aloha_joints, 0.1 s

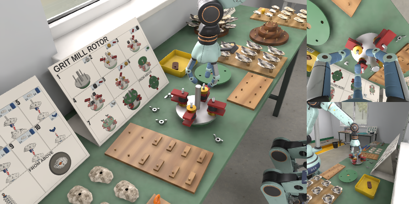R joints -20 19 100 -5 50 -66, 443 166 868, 0 0 -100, 1 100 0, 46, tips 0 -31 147, 27 15 146, -27 15 146. Torso joints 155. Base. Camera 200 930 1441, 39 -66 -65, -88 -47 -6
[-0.356, 0.324, 1.748, -0.092, 0.881, -1.150, 0.32, 0.000, -0.031, 0.147, 0.027, 0.015, 0.146, -0.027, 0.015, 0.146, 0.155, 0.000, 0.000, 0.000]

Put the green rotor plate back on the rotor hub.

[-0.357, 0.319, 1.738, -0.090, 0.900, -1.152, 0.32, 0.000, -0.031, 0.146, 0.027, 0.016, 0.146, -0.027, 0.015, 0.146, 0.155, 0.000, 0.000, 0.000]
